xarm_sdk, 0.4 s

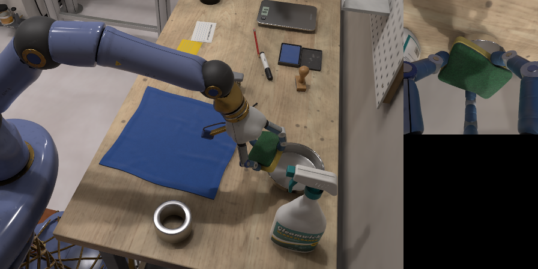R 167 -675 1020, 11 -47 -87, 95 -22 24, 64, tips 0 -41 146, 34 20 147, -34 20 147. Camera -402 -661 1723, 63 15 -76, 24 -97 1
arm.set_servo_cartesian([166.9, -674.8, 1019.9, 164.9, 25.0, 70.1])
arm.set_gripper_position(383)
arm.move_thumb(0.0, -41.1, 146.4)
arm.move_index(34.2, 19.5, 146.7)
arm.move_middle(-34.3, 19.8, 146.7)

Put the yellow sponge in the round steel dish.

arm.set_servo_cartesian([182.5, -726.2, 1007.9, 163.9, 27.0, 67.8])
arm.set_gripper_position(299)
arm.move_thumb(0.0, -38.5, 145.6)
arm.move_index(30.8, 18.1, 145.8)
arm.move_middle(-31.3, 17.7, 145.8)
